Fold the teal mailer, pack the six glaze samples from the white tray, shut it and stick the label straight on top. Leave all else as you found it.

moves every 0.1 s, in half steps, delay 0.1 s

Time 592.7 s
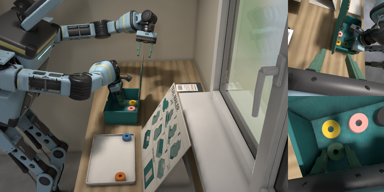C531 R468716597525597499493500400042e430650526 L497659626485578439401485505051e435640682

hold
R500502500500498500500
hold
hold
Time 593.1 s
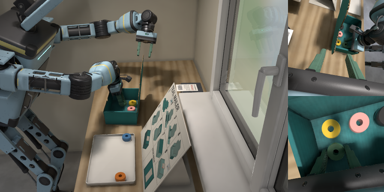C531 R468716598526597499494500400042e431649526 L497659626485578439401485505051e435640682

R502502499500502500514
R502502499500502500513
hold
R499500498
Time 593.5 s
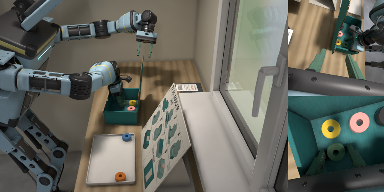C531 R468716598526597498493500400055e431649526 L497659626485578439401485505051e435640682

R499492498
R502452499
R502406499
R502386492e507436485
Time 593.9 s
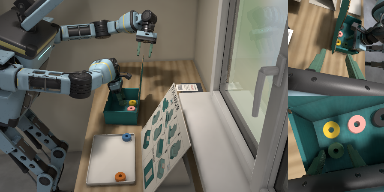C531 R468709597526597499493500400055e431648525 L497659626485578439401485505051e435640682

R503394476e504438473
R506430435e497460439
R509470397e489482406
R510496377e480496393
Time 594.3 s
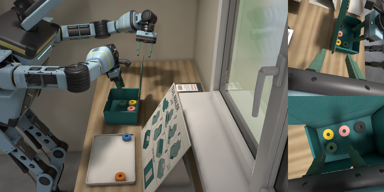C531 R469691588526597498493500400055e431636518 L497659626485577439401485505051e435640682

R509500375e472500391
R509502375e464500394
R509502375e457502398
R511502374e451500407
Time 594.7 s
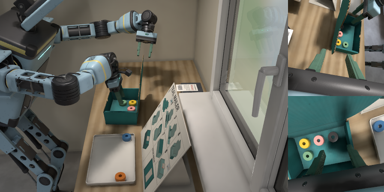C531 R471691561526597499493500400055e425635494 L497659626485578439401485505051e435640682

R510504372e447502412
R511504371498504501500e443500420
R510506372498512501500e445502431
R510500377500530500500e448498441
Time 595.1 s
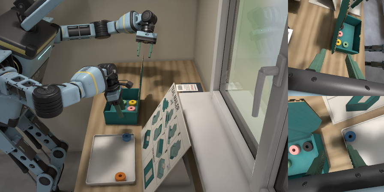C531 R473691533526597498491500400055e414636475 L497659626485578439401485505051e435640682

R503506384500544500500e457502454
R506498402499552498500
R501504417498554501500
R501502427498556501500
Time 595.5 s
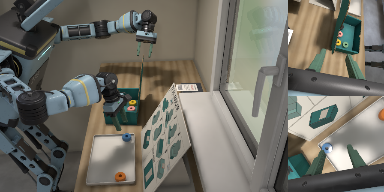C531 R474692509524597490460500409055e404636464 L497659626485578439401485505051e436640682

R499502428500556500500
R498502429500556500500
R498504429500554500500e489496491
R499508428500554500500
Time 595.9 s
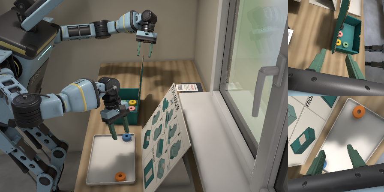C531 R474692494517597481426500433055e401637461 L497659626485578439401485505051e436640682

R499512421500554500500
R500526411498554501500
R499540403498552501500
R500558401499544498500e491518494
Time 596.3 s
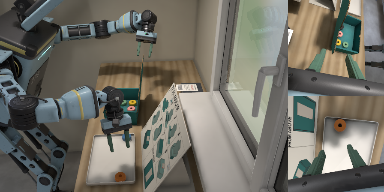C531 R473697476507597476405499468055e398637459 L497659626485578439401485505051e436640682

R498564405499534498500e492518496
R497542439500520500500
R499516481
R501502502
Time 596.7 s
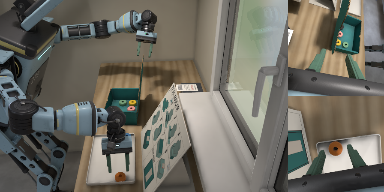C531 R473707459502597475401499490055e397641459 L497659626485578439401485505051e435640682

hold
hold
hold
R500516500
R503534501
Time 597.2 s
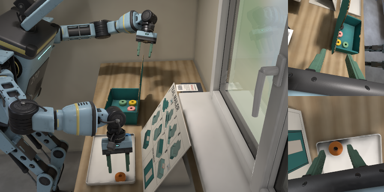C531 R473707460502597475401500489055e397641459 L497659626485578439401485505051e435640682

R503544501
R503540501
R500524500
hold
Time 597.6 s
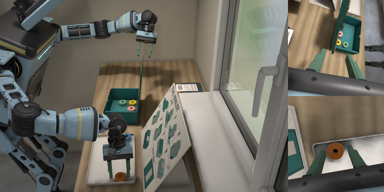C531 R473715460502597475401499489055e398645460 L497659626485578439401485505051e435640682

R500500500
hold
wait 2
R500500500500500500481
hold
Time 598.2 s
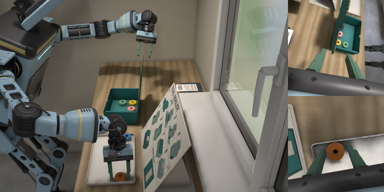C531 R473716460502597475401500489055e398645460 L497659626485578439401485505051e435640682

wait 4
R500500500500500500490
hold
hold
R500462507500498500500
R500424522500492500500
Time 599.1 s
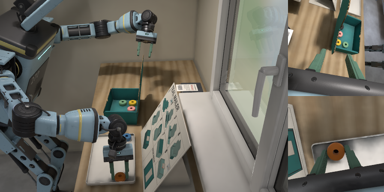C531 R473716460503597475401500489043e398645460 L497659626485578439401485505051e435640682

R502410557500480500500e499460496
R499420588500470500500
R501436601500458500500
R500456599500448500500
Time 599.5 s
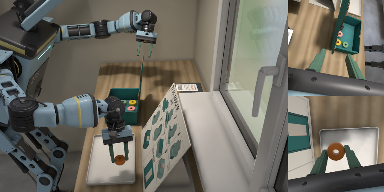C531 R474699471507597475403500475043e398638459 L497659626485578439401485505051e435640682

R502476591501442502500
R503486583501442502500e515490511
R503494578500442500500
R500496575500442500500
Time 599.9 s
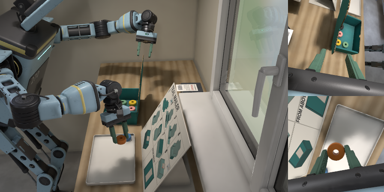C531 R474693491515597480421500439043e400636461 L497659626485578439401485505051e435640682

R500500575500444500500
R500498575500444500500
R498498582500442500500e518496516
R497498592501444502500e526494524
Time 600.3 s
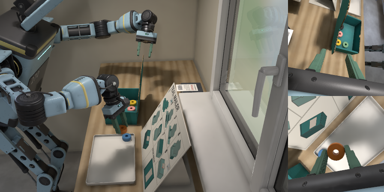C531 R474692507523597488454499411043e403636464 L497659626485578439401485505051e435640682

R494496608501450502500e536498536
R491496622500460500500e545500549
R487496630502476499500e553498563
R485496631e557498577
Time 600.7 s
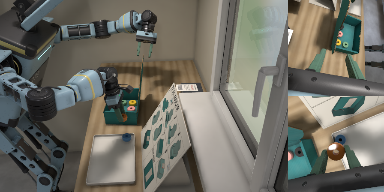C531 R473691530525597497490499401043e411636471 L497659626485578439401485505051e435640682

R484494632e558498589
R484492632500500500500e555496598
R484492629e548496603
R484500625e540502601
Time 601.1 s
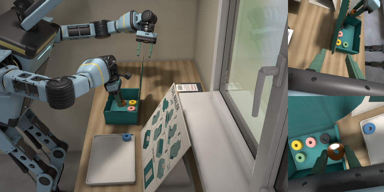C531 R470690559525597498494500400043e423635490 L497659626485578439401485505051e435640682

R488532600e527518586
R493568568e516538562
R497596534e505554535
R497606509e497558514
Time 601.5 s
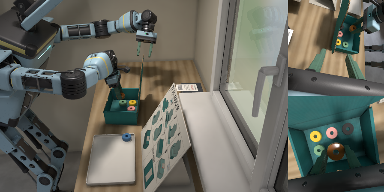C531 R467697581525597498494499400043e430639508 L497659626485578439401485505051e435640682

R502586499e495544503
R501560497
R499530498
hold
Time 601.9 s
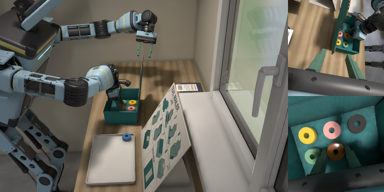C531 R467715582525597498494500400043e429649511 L497660626485578439401485505051e435640682

hold
hold
R502502499500500500515
R502502499500500500509
hold
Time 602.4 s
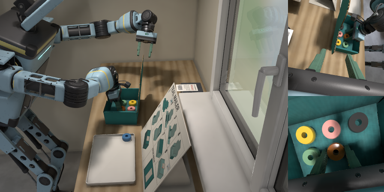C531 R467716582525597498494500400045e429649511 L497659626485578439401485505051e435640682

R500498500
R500470500
R500422500
R498390494500496500500e504438485
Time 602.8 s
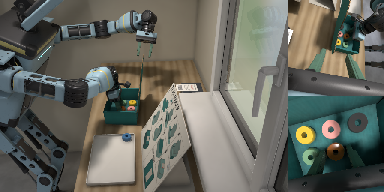C531 R467714582525597498494500400052e429648510 L497659626485578439401485505051e435640682

R499384484500490500500e500432476
R501412466500476500500
R500458440498458501500
R501490420498448501500
